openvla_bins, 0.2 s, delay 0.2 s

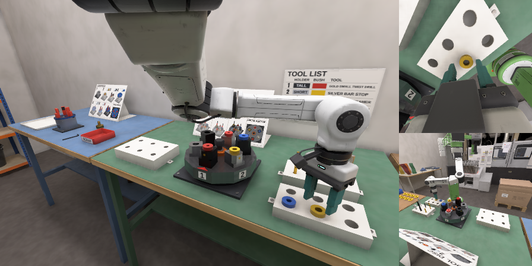R 306 174 468, 4 93 36, 40 32 -86, 48. Base. Camera 415, -4 -93 -36

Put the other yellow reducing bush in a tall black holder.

128 129 128 128 128 128 131 128 128 128
